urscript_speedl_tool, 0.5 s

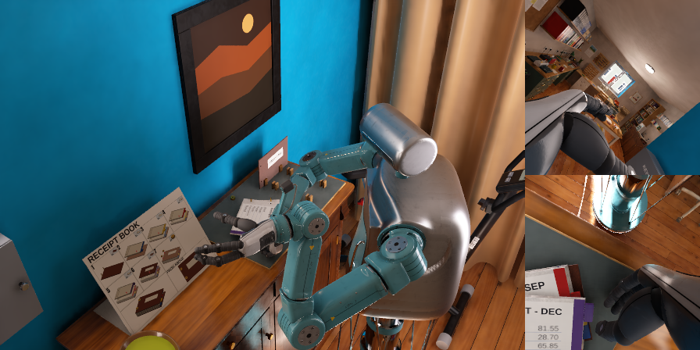R -41 1286 1349, -57 53 63, 28 85 -45, 22, tips 15 28 124, 21 65 125, 4 65 126. L -134 728 792, -97 0 24, 24 0 97, 96, tips 15 12 123, 21 -106 124, 4 -106 125. Base. Camera 1339, -2 59 81, 100 3 0

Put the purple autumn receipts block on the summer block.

speedl(in_tool([0.008, 0.002, 0.016, 0.01, 0.00, 0.00]), a=5) # right
rq_move(196) # right
set_thumb([0.000, 0.000, 0.000]) # right
set_index([0.000, 0.000, 0.000]) # right
set_middle([0.000, 0.000, 0.000]) # right
speedl(in_tool([0.000, 0.000, 0.000, 0.00, 0.00, 0.00]), a=5) # left
rq_move(0) # left
set_thumb([0.000, 0.000, 0.000]) # left
set_index([0.000, 0.000, 0.000]) # left
set_middle([0.000, 0.000, 0.000]) # left
set_base([0.000, 0.000, 0.000])
